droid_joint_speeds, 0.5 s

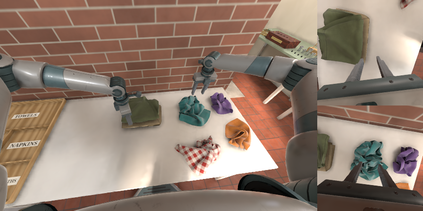R joints 87 48 -101 88 84 -72 41, 680 -351 992, 9 0 -100, 0 -100 0, 61. L joints 94 30 -116 114 83 -67 10, 523 124 973, 0 0 -100, -96 -27 0, 50. Torso joints 843. Base. Head -7 51. Camera 133 -10 1563, 63 -7 -78, -11 -99 0

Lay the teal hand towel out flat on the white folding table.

[0.00, -0.11, 0.00, 0.03, -0.02, -0.01, 0.14, 0.53, 0.00, 0.00, 0.00, 0.00, 0.00, 0.00, 0.00, 0.61, 0.000, -0.002, -0.073, 0.000, 0.00, 0.00]
